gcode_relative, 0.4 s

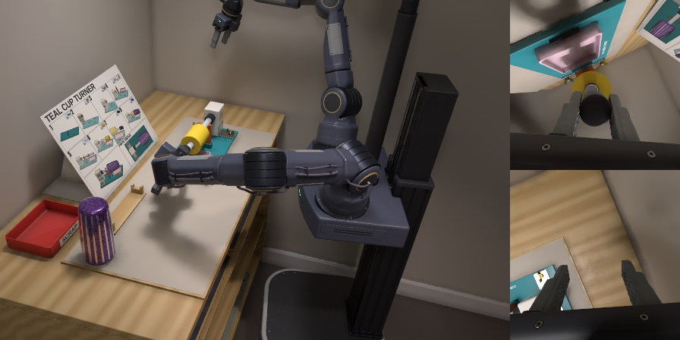R 518 -443 302, 30 -16 -94, -47 -88 0, 60. L 557 71 115, 1 -93 -35, 85 -18 50, 30. Base. Camera 313 1292 892, 1 -84 -55, -99 -7 9

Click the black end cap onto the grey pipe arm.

T1 G91 G1 X0.0 Y0.1 Z0.1
T2 G91 G1 X1.0 Y-9.3 Z-14.5 A-1.8 B0.5 C-0.1 S0.0
